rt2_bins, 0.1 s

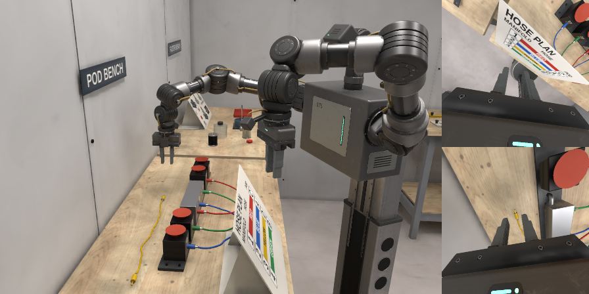R 627 -408 157, 2 -2 -100, -91 42 -2, 27. L 506 297 375, 0 0 -100, -2 -100 0, 28. Base. Camera 926 1057 733, -33 -89 -33, -94 35 0

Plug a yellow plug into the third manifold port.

0 128 128 128 128 128 128 192 128 128 128 128 128 128 189 128 128 134
